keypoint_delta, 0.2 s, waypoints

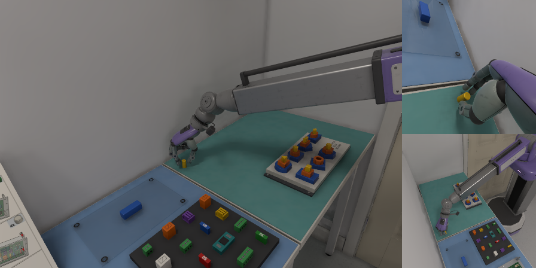R -91 502 744, 0 100 0, -100 0 -3, 21, tips 15 30 121, 23 66 123, 6 66 122, -9 31 78, -18 32 70. Base. Camera 1272, -3 47 88, 100 6 0

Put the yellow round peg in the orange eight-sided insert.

R501500500492501499505501500t501504500i500498500m500499500r500499498l501500499 B500500500
